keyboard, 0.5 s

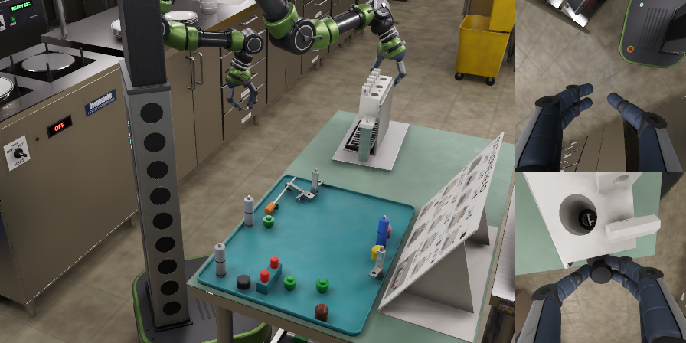R 419 716 1755, -3 100 0, -87 -2 49, 20, tips 0 -20 145, 12 15 146, -12 20 146. L -48 862 1908, 18 98 7, -93 19 -33, 20, tips 0 19 145, 12 -18 147, -12 -18 147. Base. Camera 1772, 0 51 86, 100 0 0

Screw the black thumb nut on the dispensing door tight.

R> a1 f1 e6 x15
